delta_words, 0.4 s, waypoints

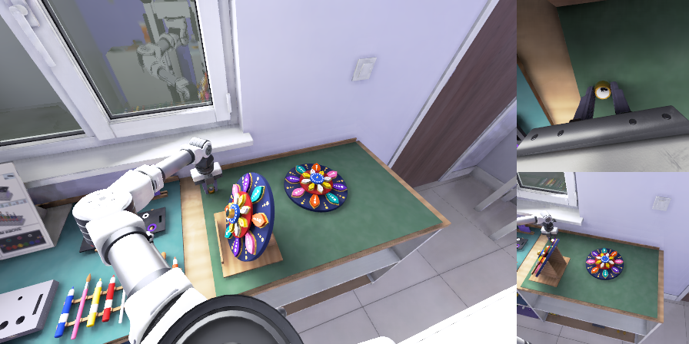R -202 662 558, 0 100 0, 91 0 42, 29. Base. Camera 1438, 0 71 71, 100 0 0

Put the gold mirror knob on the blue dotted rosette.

R up 25 tipaway 0 close 12 B500501500
